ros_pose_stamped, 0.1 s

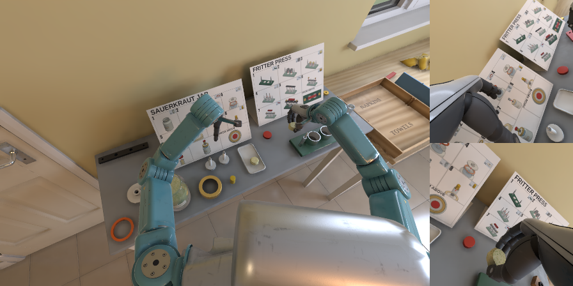R 612 -165 174, 0 0 -100, 97 22 0, 34, tips 15 21 124, 21 70 125, 4 71 125. L 542 148 254, 0 0 -100, -100 0 0, 96, tips 15 12 123, 21 -106 124, 4 -106 125. Base. Camera 81 110 846, 54 6 -84, 5 -100 -4
right_pose: {position: {x: 0.6123, y: -0.1651, z: 0.1741}, orientation: {x: 0.623, y: 0.782, z: 0.002, w: 0.000}}
right_gripper: {position: 0.0343}
right_thumb: {thumb_x: 0.0153, thumb_y: 0.0211, thumb_z: 0.1242}
right_index: {index_x: 0.0210, index_y: 0.0700, index_z: 0.1254}
right_middle: {middle_x: 0.0036, middle_y: 0.0708, middle_z: 0.1249}
left_pose: {position: {x: 0.5418, y: 0.1484, z: 0.2536}, orientation: {x: -0.707, y: 0.707, z: 0.000, w: 0.000}}
left_gripper: {position: 0.0960}
left_thumb: {thumb_x: 0.0152, thumb_y: 0.0120, thumb_z: 0.1231}
left_index: {index_x: 0.0212, index_y: -0.1057, index_z: 0.1242}
left_middle: {middle_x: 0.0041, middle_y: -0.1062, middle_z: 0.1253}
base: {forward: 0.0000, left: 0.0000, turn_left: 0.000}

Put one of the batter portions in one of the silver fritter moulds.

right_pose: {position: {x: 0.6219, y: -0.2174, z: 0.1711}, orientation: {x: 0.599, y: 0.801, z: 0.002, w: 0.000}}
right_gripper: {position: 0.0193}
right_thumb: {thumb_x: 0.0162, thumb_y: 0.0310, thumb_z: 0.1223}
right_index: {index_x: 0.0209, index_y: 0.0637, index_z: 0.1236}
right_middle: {middle_x: 0.0039, middle_y: 0.0678, middle_z: 0.1240}
base: {forward: 0.0000, left: 0.0001, turn_left: 0.000}
